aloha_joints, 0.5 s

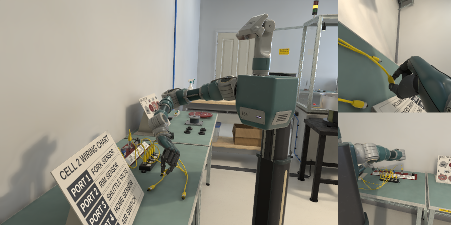R joints 57 64 -78 114 104 -39 -90, 460 -99 99, 47 23 -85, -36 93 6, 0, tips 14 37 124, 16 59 125, 7 45 63, -10 43 56, -22 42 51. Torso joints 736. Base. Camera 1014 788 535, -53 -83 -18, -85 53 3
[1.001, 1.125, -1.361, 1.997, 1.820, -0.677, -1.568, 0.00, 0.014, 0.037, 0.124, 0.016, 0.059, 0.125, 0.007, 0.045, 0.063, -0.010, 0.043, 0.056, -0.022, 0.042, 0.051, 0.736, 0.000, 0.000, 0.000]

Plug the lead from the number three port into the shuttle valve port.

[1.045, 1.532, -1.287, 2.149, 1.863, -0.724, -1.164, 0.00, 0.022, 0.072, 0.105, 0.023, 0.023, 0.104, 0.006, 0.045, 0.063, -0.010, 0.044, 0.055, -0.021, 0.042, 0.051, 0.737, 0.000, 0.000, 0.000]
